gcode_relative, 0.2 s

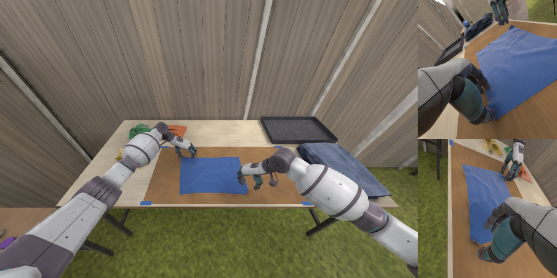R 511 -216 874, -8 -11 -99, 57 81 -14, 50, tips 22 23 154, 30 92 155, 6 93 154. L 750 147 826, 0 -13 -99, 0 99 -13, 49, tips 21 -23 153, 30 -93 155, 6 -92 154. Base. Head 0 42. Camera 119 -1 1549, 74 0 -67, 0 -100 0

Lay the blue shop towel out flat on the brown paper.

T1 G91 G1 X1.8 Y5.3 Z-6.6 A1.5 B-1.0 C-1.5 S42.0
T1 M100 (thumb) -0.9 5.9 0.0
T1 M100 (index) 0.0 -4.9 0.0
T1 M100 (middle) 0.0 -4.9 0.1
T2 G91 G1 X0.0 Y0.0 Z0.0 A0.0 B0.0 C0.0 S50.4
